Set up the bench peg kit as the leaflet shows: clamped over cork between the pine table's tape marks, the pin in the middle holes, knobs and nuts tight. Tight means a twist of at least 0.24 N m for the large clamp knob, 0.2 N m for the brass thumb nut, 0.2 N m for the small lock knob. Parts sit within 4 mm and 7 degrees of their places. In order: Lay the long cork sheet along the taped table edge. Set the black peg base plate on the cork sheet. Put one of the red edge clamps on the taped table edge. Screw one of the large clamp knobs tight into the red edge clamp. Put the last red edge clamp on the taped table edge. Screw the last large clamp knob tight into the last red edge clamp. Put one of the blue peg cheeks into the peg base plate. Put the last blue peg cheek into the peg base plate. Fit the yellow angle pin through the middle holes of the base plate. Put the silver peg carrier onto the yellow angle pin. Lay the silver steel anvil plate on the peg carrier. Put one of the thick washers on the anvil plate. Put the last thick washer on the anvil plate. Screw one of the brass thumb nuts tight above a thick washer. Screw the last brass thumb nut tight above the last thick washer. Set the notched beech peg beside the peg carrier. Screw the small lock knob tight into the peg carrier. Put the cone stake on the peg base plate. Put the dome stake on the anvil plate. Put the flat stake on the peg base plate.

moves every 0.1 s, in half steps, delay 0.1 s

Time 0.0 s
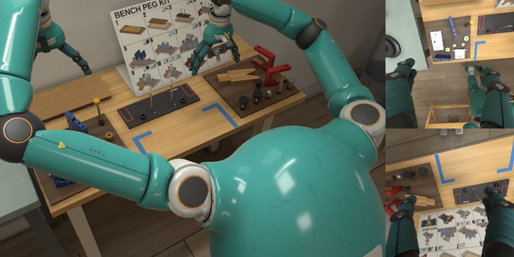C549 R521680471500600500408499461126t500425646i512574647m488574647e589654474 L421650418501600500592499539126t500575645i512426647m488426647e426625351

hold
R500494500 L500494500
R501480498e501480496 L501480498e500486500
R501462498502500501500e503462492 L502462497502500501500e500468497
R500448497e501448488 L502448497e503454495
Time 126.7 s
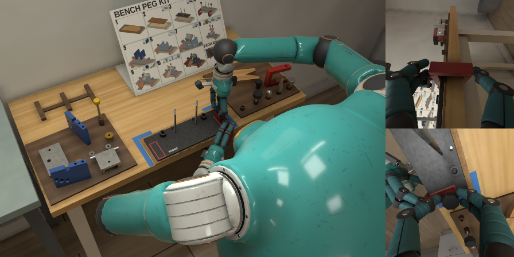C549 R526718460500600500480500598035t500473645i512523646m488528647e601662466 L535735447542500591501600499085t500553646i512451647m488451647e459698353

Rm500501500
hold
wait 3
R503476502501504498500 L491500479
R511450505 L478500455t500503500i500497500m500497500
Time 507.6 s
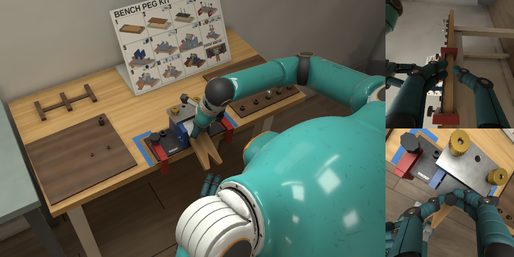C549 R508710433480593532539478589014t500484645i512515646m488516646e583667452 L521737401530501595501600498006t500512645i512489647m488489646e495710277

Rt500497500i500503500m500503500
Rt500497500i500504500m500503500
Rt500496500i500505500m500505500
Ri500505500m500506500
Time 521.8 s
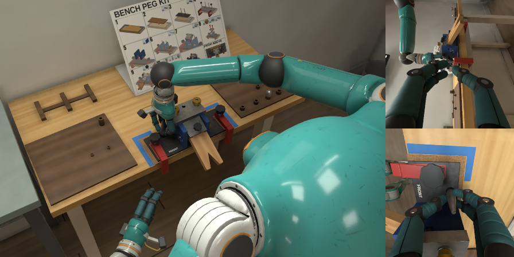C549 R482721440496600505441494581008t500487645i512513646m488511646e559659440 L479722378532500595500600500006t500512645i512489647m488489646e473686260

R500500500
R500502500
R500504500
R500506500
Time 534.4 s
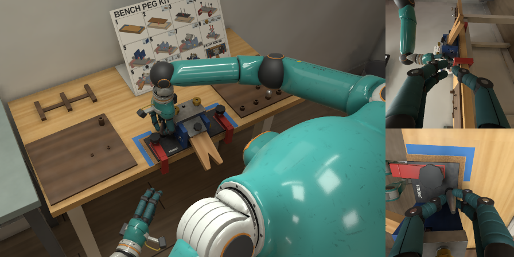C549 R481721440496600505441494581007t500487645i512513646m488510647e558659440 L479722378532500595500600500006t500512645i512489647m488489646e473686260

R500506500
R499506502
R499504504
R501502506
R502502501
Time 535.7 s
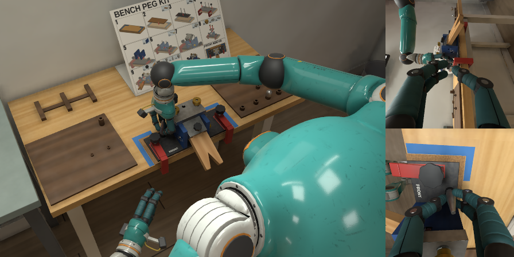C549 R482721440496600505441494581007t500487645i512513646m488510647e559660440 L479722378532500595500600500006t500512645i512489647m488489646e473686260

R503500502
R504502501
R503504500
hold
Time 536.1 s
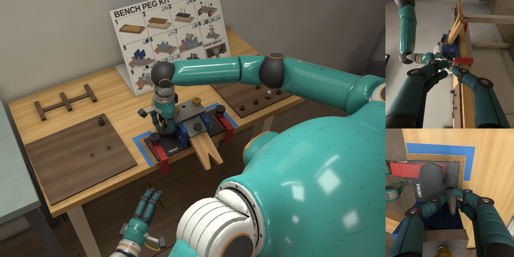C549 R482721440496600505441494581007t500487645i512513646m488510647e559660440 L479722378532500595500600500006t500512645i512489647m488489646e473686260

R503506500
hold
hold
R506504502
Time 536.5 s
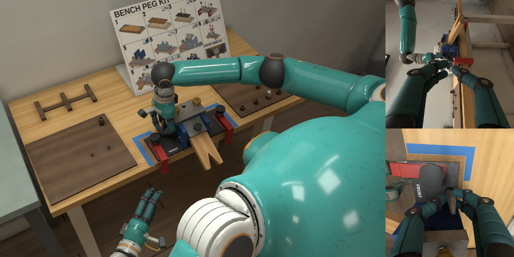C549 R482721440496600505441494581007t500487645i512513646m488510647e559660440 L479722378532500595500600500006t500512645i512489647m488489646e473686260

R506502499
R503504500
R501506498
hold
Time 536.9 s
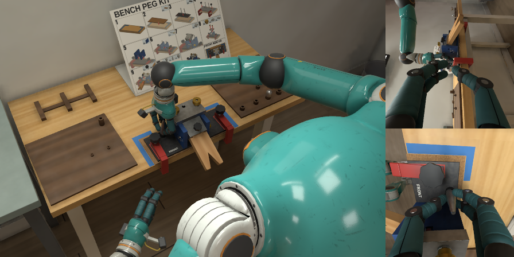C549 R482721440496600505441494581007t500487645i512513646m488510647e559660440 L479722378532500595500600500006t500512645i512489647m488489646e473686260

hold
R500500500500500500500
hold
hold
hold
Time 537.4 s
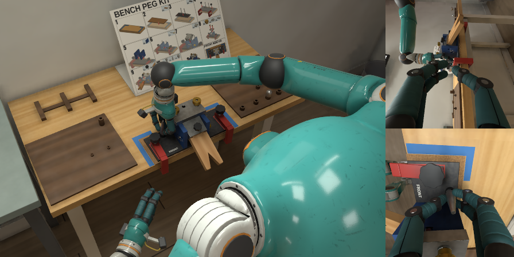C549 R482721440496600505441493581007t500487645i512513646m488510647e559660440 L479722378532500595500600500006t500512645i512489647m488489646e473686260

Rt500509497i500492497m500494497
Rt500503499i500497499m500498499
Rt500499500i500501500m500501500
Rt500498500i500502500m500502500
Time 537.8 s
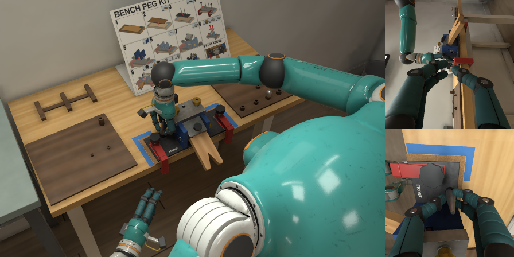C549 R482721440496600505441493581008t500486645i512513646m488511647e559660440 L479722378532500595500600500006t500512645i512489647m488489646e473686260

Rt500497500i500503500m500503500
Rt500496500i500504500m500504500
Rt500494500i500506500m500510500
Ri500506500m500508500
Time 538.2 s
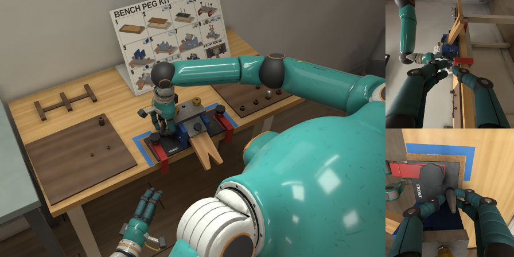C549 R482721440496600505441494581016t500483645i512517646m488514647e559660440 L479722378532500595500600500006t500512645i512489647m488489646e473686260

Ri500502500m500505500
hold
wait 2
R500478500
R503452500
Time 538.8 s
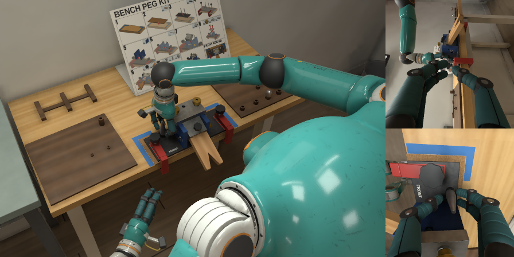C549 R482721440496600505441494581025t500479645i512520646m488521647e559660440 L479722378532500595500600500006t500512645i512489647m488489646e473686260

R503422500
R505404503t500495501i500505501m500504500
R517402510m500505500
R534412517500502497500t500495500i500505500
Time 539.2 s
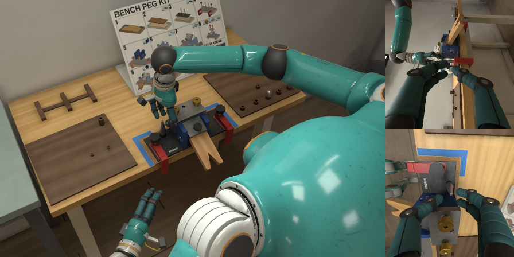C549 R482706440496600505441493581026t500478645i512521646m488521647e559653443 L479722378532500595500600500006t500512645i512489647m488489646e473686260

R554432528500504497500e544468538
R571450538498506499500e564480545
R590468546498508499500e585478550
R601478552498508499500e597476549
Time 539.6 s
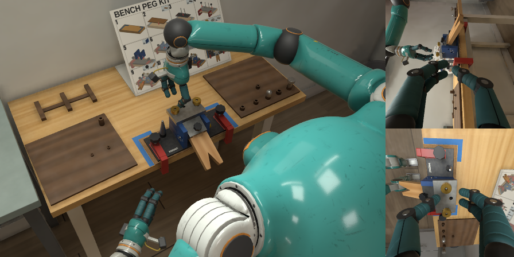C549 R494690446496600505443494582035t500473645i512525646m488526647e569646451 L479722378532500595500600500006t500512645i512489647m488489646e473686260

R605488552498508499500e603488541
R606496551498508499500e603500531
R605504552498508499500e603504524
R601516552497508498500e600506515
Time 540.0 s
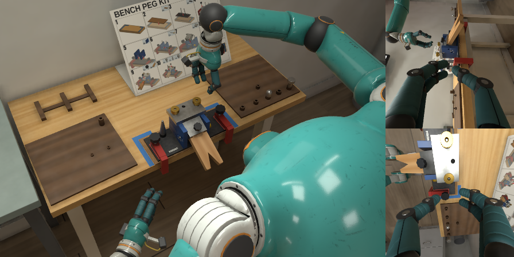C549 R513687456497600505448494585036t500473645i512526646m488526647e592643461 L479722378532500595500600500006t500512645i512489647m488489646e473686260

R597526549498508499500
R594530547500508500500
R592544546500508497500
R591550548500508497500
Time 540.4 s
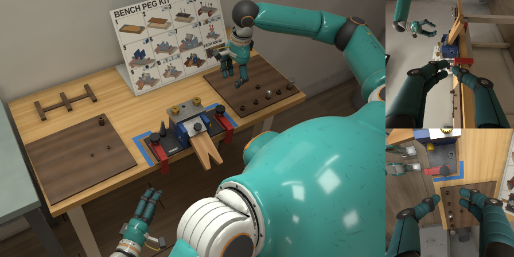C549 R538692469497600504454495589036t500473645i512526646m488526647e614645462 L479722378532500595500600500006t500512645i512489647m488489646e473686260

R590556546498508499500
R592560546498508499500
R588560542500508500500
R582556541500508500500
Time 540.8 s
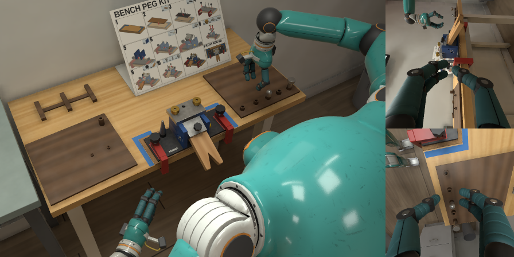C549 R558704479498600503459496591036t500473645i512526646m488526647e632648459 L479722378532500595500600500006t500512645i512489647m488489646e473686260

R567546533500506500500
R549532525500504500500
R525516513
hold
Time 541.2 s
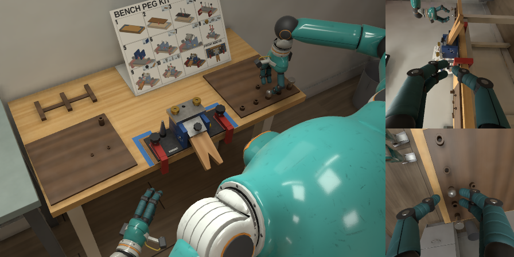C549 R572713486498600503463496593036t500473645i512526646m488526647e642649455 L479722378532500595500600500006t500512645i512489647m488489646e473686260

hold
R500500500
R500504500
R499518502
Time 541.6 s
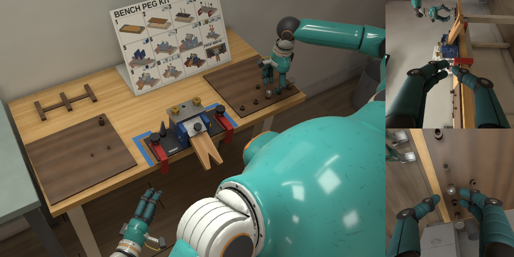C549 R574715487498600503464496593036t500473645i512526646m488526647e643649455 L479722378532500595500600500006t500512645i512489647m488489646e473686260

R499532502
R499536502
R499532502
R500524503
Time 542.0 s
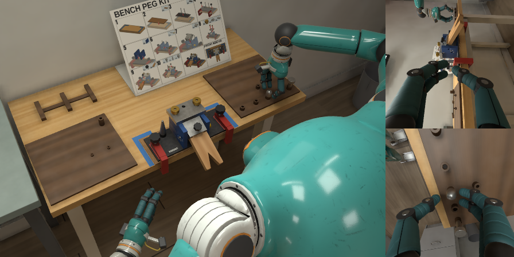C549 R573721487498600503464496593036t500473645i512526646m488526647e642652455 L479722378532500595500600500006t500512645i512489647m488489646e473686260

R500516500
R500508500
R500504500
hold
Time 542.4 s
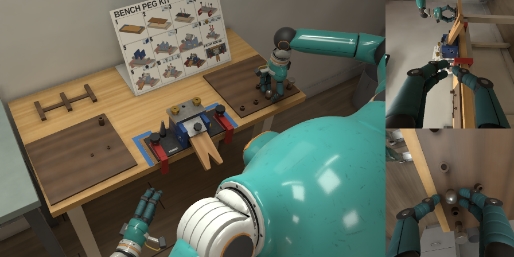C549 R573724487498600503464496593036t500473645i512526646m488526647e642654455 L479722378532500595500600500006t500512645i512489647m488489646e473686260

Rt500504500i500496500m500495500
Rt500505500
Ri500496500m500494500
Rt500505500i500496500m500494500
Rt500505500i500496500m500494500
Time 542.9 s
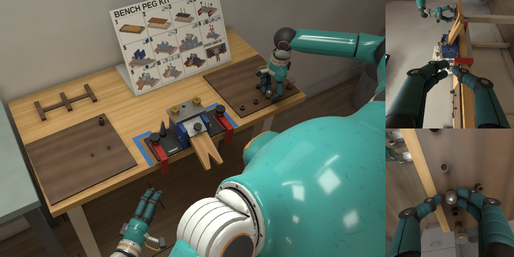C549 R573724487498600503464496593028t500477645i512522646m488521647e642654455 L479722378532500595500600500006t500512645i512489647m488489646e473686260

Rt500505500i500496500m500494500
Rt500505500i500496500m500494500
Rt500505500i500496500m500494500
Rt500505500i500496500m500494499
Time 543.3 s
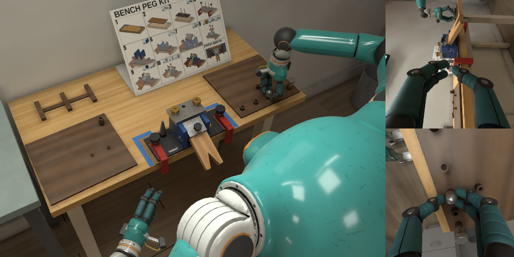C549 R573724487498600503464496593017t500483645i512518646m488515647e642654455 L479722378532500595500600500006t500512645i512489647m488489646e473686260

Rt500501500i500499500m500498499
Rt500505498i500496499m500495498
Rt500510495i500492497m500491496
Rt500514493i500490496m500489495
Rt500513494i500490496
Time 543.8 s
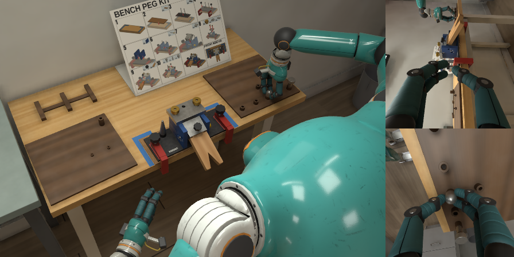C549 R573724487498600503464496593012t500485645i512516647m488512647e642654455 L479722378532500595500600500006t500512645i512489647m488489646e473686260

Rt500513495i500489496m500489496
hold
hold
R498476499
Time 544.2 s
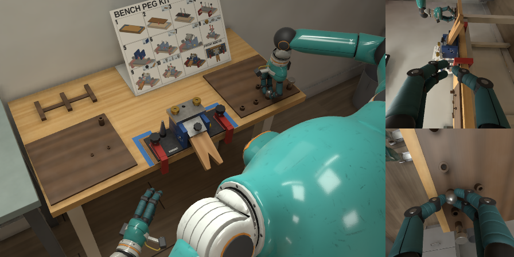C549 R573724487498600503464496593011t500486645i512516646m488511646e642654455 L479722378532500595500600500006t500512645i512489647m488489646e473686260

R495454497
R475448487
R450458477501498498500
R428462466501494498500
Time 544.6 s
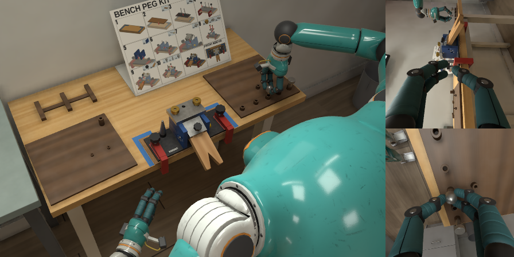C549 R573718487498600504464496593011t500486645i512516646m488511646e641652456 L479722378532500595500600500006t500512645i512489647m488489646e473686260

R417464461500494500500
R410464458500494500500
R403462453498494499500
R399462453498494499500
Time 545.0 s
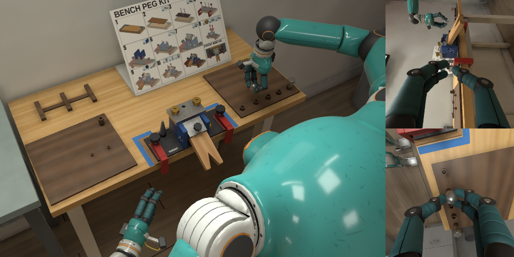C549 R554709478499600504460496591010t500486645i512516646m488511646e628653459 L479722378532500595500600500006t500512645i512489647m488489646e473686260

R399462453499494502500
R400462451500494503500
R401462452500494500500e402482499
R401462452500492500500
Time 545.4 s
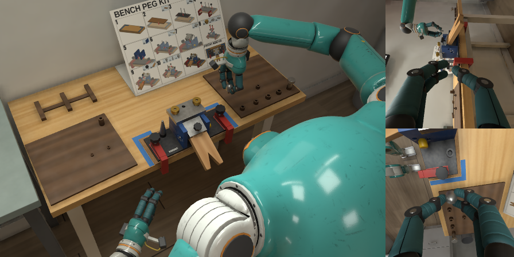C549 R532700467498600503456496590010t500486645i512516646m488511646e607652461 L479722378532500595500600500006t500512645i512489647m488489646e473686260

R401462452500492500500
R408466457500494500500
R414474459502494501500
R427492465
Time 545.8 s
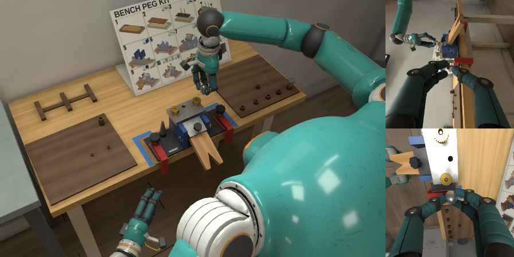C549 R511692457499600503451497587010t500486645i512516646m488511646e585648458 L479722378532500595500600500006t500512645i512489647m488489646e473686260

R442510471499496502500
R467530484
R489542495
R500532500
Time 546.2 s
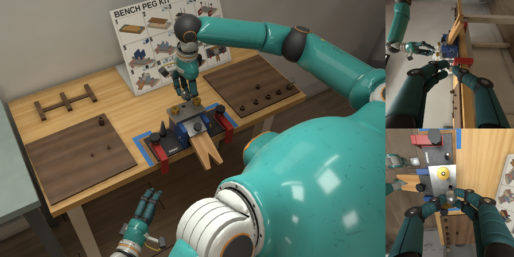C549 R499693451498600503448497586010t500486645i512516646m488511646e573648453 L479722378532500595500600500006t500512645i512489647m488489646e473686260

R502512501502500501500
hold
hold
hold
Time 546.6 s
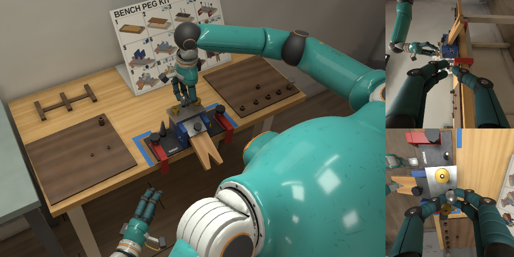C549 R498698451498600503448496586010t500486645i512516646m488511646e574650453 L479722378532500595500600500006t500512645i512489647m488489646e473686260

R500504500
R500508500
R500510500
R500508500i500488496m500491497
R500510500
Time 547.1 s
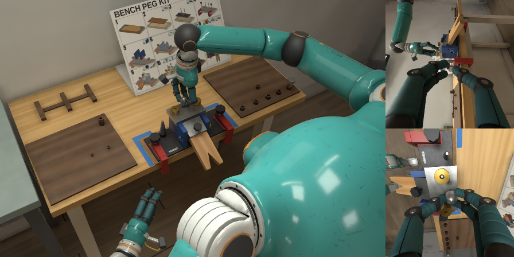C549 R498699451498600503448496586010t500486645i512516646m488511646e574651453 L479722378532500595500600500006t500512645i512489647m488489646e473686260

R500510500
R500510500
R500510500
R500512500
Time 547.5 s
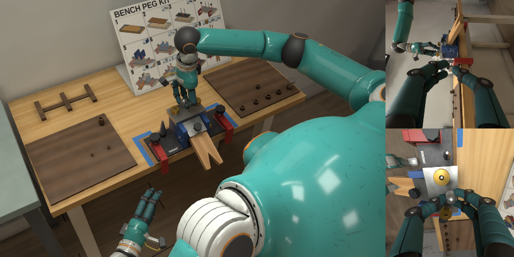C549 R498701451498600503448496586010t500486645i512516646m488511647e574652453 L479722378532500595500600500006t500512645i512489647m488489646e473686260

R500510500
R500500500
hold
hold
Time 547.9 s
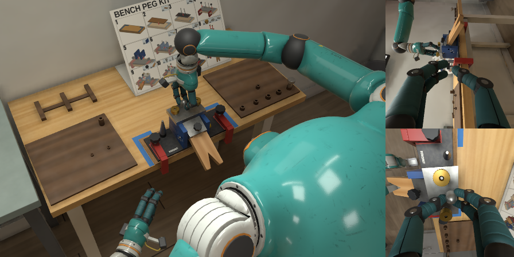C549 R498702451498600503448496586010t500486645i512516646m488511647e574653453 L479722378532500595500600500006t500512645i512489647m488489646e473686260

hold
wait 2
Rt500509497i500492497m500493498
Rt500503499i500498499m500498499
Rt500499500i500501500m500501500
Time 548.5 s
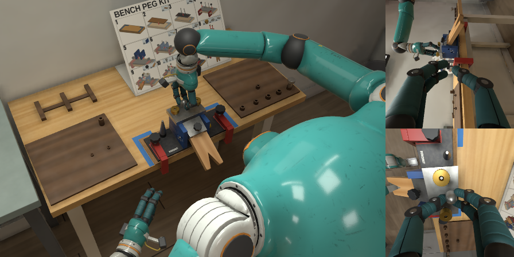C549 R498702451498600503448496586010t500486645i512516646m488511647e574653453 L479722378532500595500600500006t500512645i512489647m488489646e473686260

Rt500498500i500502500m500502500
Rt500496500i500503500m500503500
Rt500495500i500504500m500505500
Rt500491500i500506499m500510499
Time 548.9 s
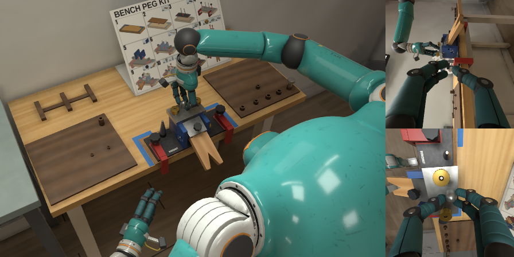C549 R498702451498600503448496586015t500484645i512519647m488514647e574653453 L479722378532500595500600500006t500512645i512489647m488489646e473686260

Rt500491501i500503500m500508500
Rt500491501m500505500
Rm500502500
hold
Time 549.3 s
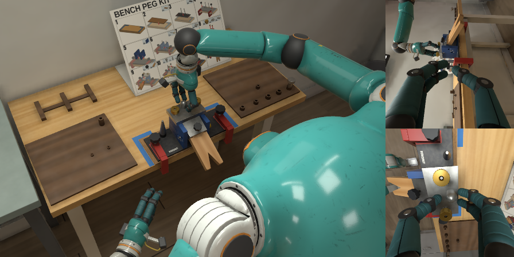C549 R498702451498600503448496586030t500475645i512523647m488522647e574653453 L479722378532500595500600500006t500512645i512489647m488489646e473686260

Rt500497500
hold
Rt500499500
hold
R500496500t500500501
R500476500t500501501
R507456505500504500500t500495500i500506500m500507500
R530456516500516500500t500496500
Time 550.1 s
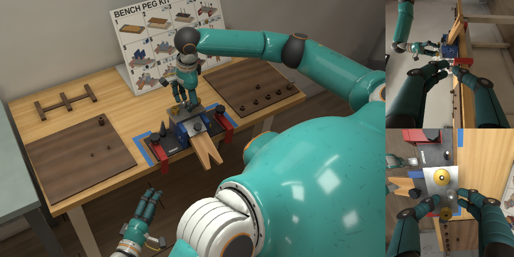C549 R498702451498600503448496586033t500473646i512523647m488523647e574652453 L479722378532500595500600500006t500512645i512489647m488489646e473686260

R554468528498530499500t500497500e549486525
R574478538498548499500m500502500e568476531
R586480544497562500500e583478532
R596480548497566500500e592486526
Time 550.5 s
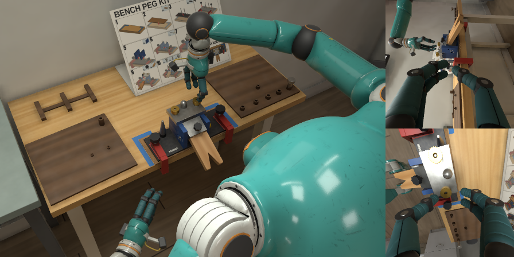C549 R509693456499600503469497595042t500469646i512529647m488529647e583647458 L479722378532500595500600500006t500512645i512489647m488489646e473686260

R601486552498568499500e597476522
R601488552498566499500e597472515
R602494553498566499500
R602502553498568499500
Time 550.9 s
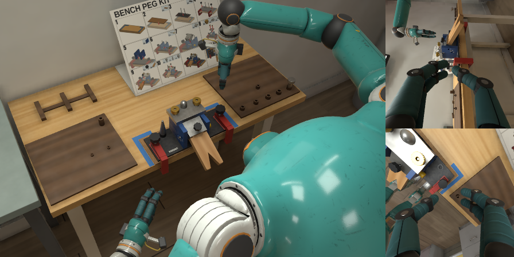C549 R530689467500600502519498598042t500470646i512529647m488529647e604642463 L479722378532500595500600500006t500512645i512489647m488489646e473686260

R601512552498568499500
R597518549500566500500
R596524548501566498500
R596530548500568497500
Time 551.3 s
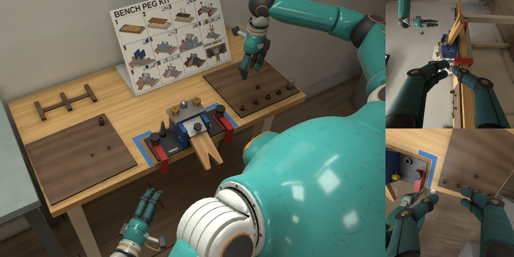C549 R550691478501600501560499580042t500470646i512529647m488529647e624642462 L479722378532500595500600500006t500512645i512489647m488489646e473686260

R595538550500568497500e567496481
R593542549501566498500e561494480
R594546547501566498500e556506476
R591544545501562498500e548510478
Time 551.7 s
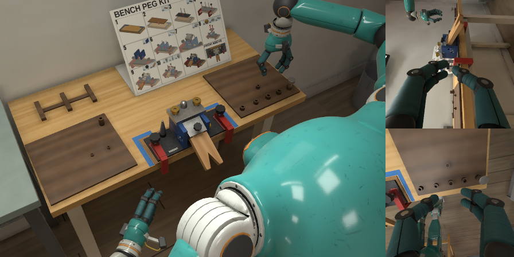C549 R573699490502600500594498534042t500470646i512529647m488529647e639642458 L479722378532500595500600500006t500512645i512489647m488489646e473686260

R583542542502558497500
R566532535502546497500
R547520524501532498500
R524512512500518500500
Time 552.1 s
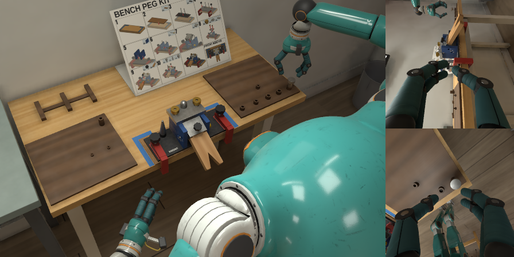C549 R589707498504600499600496495042t500470646i512529647m488529647e648644454 L479722378532500595500600500006t500512645i512489647m488489646e473686260

R508504503
hold
hold
R499518502502498501500
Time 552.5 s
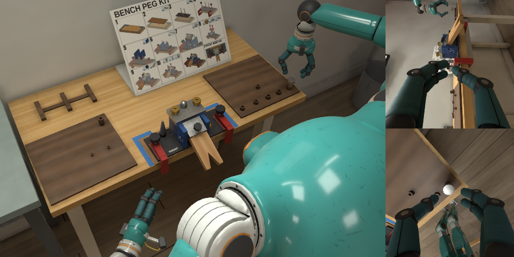C549 R594709500504600499599496484042t500470646i512529647m488529647e649644453 L479722378532500595500600500006t500512645i512489647m488489646e473686260

R497538505502496501500
R498544503
R500538503
R502530501
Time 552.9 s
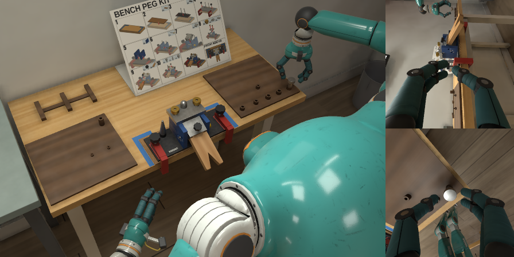C549 R594716501503600499599497485042t500470646i512529647m488529647e648647453 L479722378532500595500600500006t500512645i512489647m488489646e473686260

R500520500
hold
hold
Rt500505500i500495500m500495500
